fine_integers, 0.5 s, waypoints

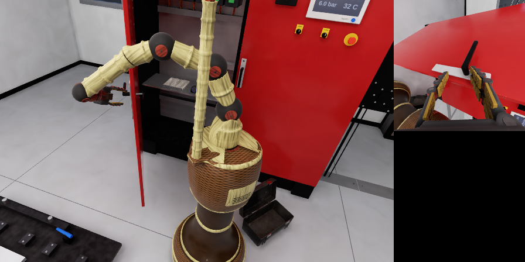R 457 430 1175, 57 -68 -47, 35 -32 88, 60. Camera -766 622 1817, 71 -40 -58, -44 -89 7
45670,42960,117513,19359,7732,3927,6037

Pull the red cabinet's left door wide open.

38075,38916,120513,21709,10473,4208,6037
